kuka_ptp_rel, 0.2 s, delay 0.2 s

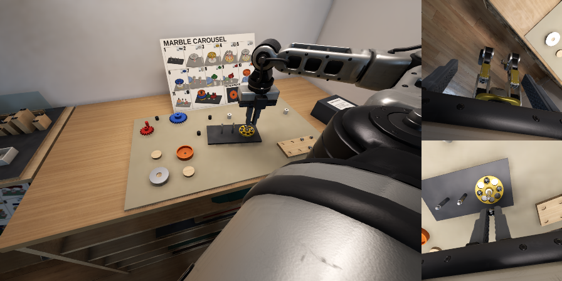R joints 89 102 -91 118 -91 89 58, 291 -457 893, 0 0 -100, -66 -75 0, 11. L joints 121 40 -81 114 125 -105 81, 317 129 1114, 0 0 -100, 0 -100 0, 110. Torso joints 355. Base. Head -46 46. Camera 96 -58 1230, 49 -50 -72, -72 -70 0

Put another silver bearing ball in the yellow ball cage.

R: PTP_REL {A1 -2.15, A2 -0.53, A3 -2.18, A4 -0.36, A5 -1.60, A6 -4.02, A7 0.37}
R: GRIP(0.0)
